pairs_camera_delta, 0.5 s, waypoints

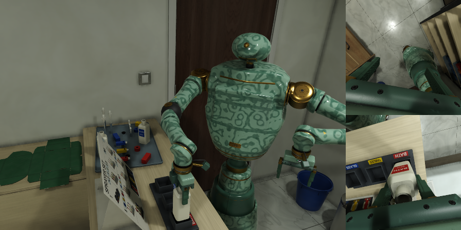R 33 305 975, -2 90 43, 33 41 -85, 55. L 512 272 1094, -1 90 43, -90 -20 39, 110. Base. Camera 1694, 1 -91 -42

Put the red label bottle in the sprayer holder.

R: position x=-1 y=+11 z=+4 rotation rx=-0.1 ry=-0.1 rz=+0.1 grip=-10 | L: position x=+0 y=+0 z=+0 rotation rx=-0.2 ry=+0.0 rz=-0.1 | base forward=+0 left=+0 turn_left=+0.0
